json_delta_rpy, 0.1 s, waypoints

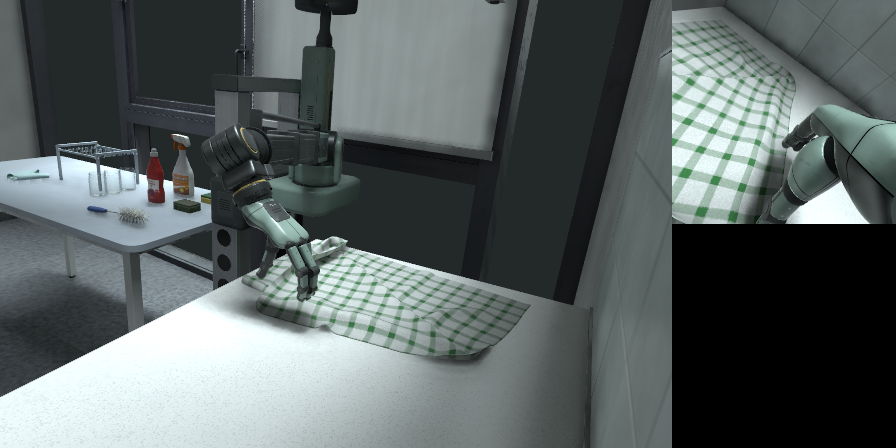R 476 -782 967, 0 0 -100, 100 -6 0, 88, tips 15 -6 124, 20 95 127, 4 100 125, -13 100 122. Camera 869 -1353 1292, -45 84 -30, 87 49 7

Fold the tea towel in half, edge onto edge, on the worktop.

{"arm": {"position": {"x": -6.3, "y": -6.2, "z": -3.9}, "rotation": {"roll": -0.1, "pitch": -0.2, "yaw": -0.5}, "grip": 0.80, "thumb": {"thumb_x": -0.2, "thumb_y": 8.4, "thumb_z": 0.2}, "index": {"index_x": 0.6, "index_y": -2.4, "index_z": -2.1}, "middle": {"middle_x": 0.0, "middle_y": -6.8, "middle_z": 0.0}, "ring": {"ring_x": 0.0, "ring_y": -6.0, "ring_z": 0.0}}}
